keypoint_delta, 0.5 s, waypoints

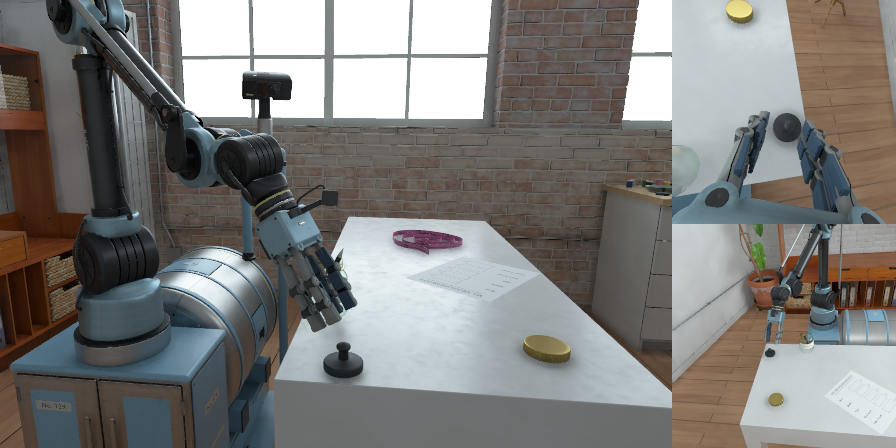R -6 257 633, 50 84 -22, -41 0 -91, 50. Camera 346, 0 20 98, 100 -1 0

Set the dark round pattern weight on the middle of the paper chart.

R526533474501500500501500500
